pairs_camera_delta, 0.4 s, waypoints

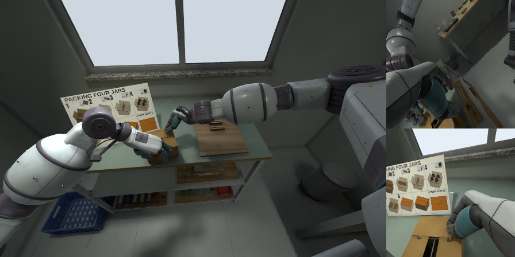R -133 8 730, -62 69 38, -22 -62 76, 0, tips 20 50 153, 25 64 155, 9 55 79. L -154 118 583, 4 54 84, -100 2 3, 44, tips 21 -26 153, 30 -90 155, 6 -91 154. Base. Head -14 46. Camera 1498, 0 -70 -72

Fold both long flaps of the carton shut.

R: position x=+0 y=+0 z=+1 rotation rx=+0.2 ry=+0.1 rz=+0.3 thumb thumb_x=+3 thumb_y=+13 thumb_z=-5 index index_x=+2 index_y=-14 index_z=-5 middle middle_x=+0 middle_y=+0 middle_z=+0 | L: position x=-18 y=-34 z=+41 rotation rx=+0.0 ry=+0.1 rz=+0.0 grip=-10 thumb thumb_x=+0 thumb_y=-5 thumb_z=+0 index index_x=+0 index_y=+4 index_z=-1 middle middle_x=+0 middle_y=+3 middle_z=+0 | base forward=+0 left=+0 turn_left=+0.0 | head pan=+0.0 tilt=-0.1
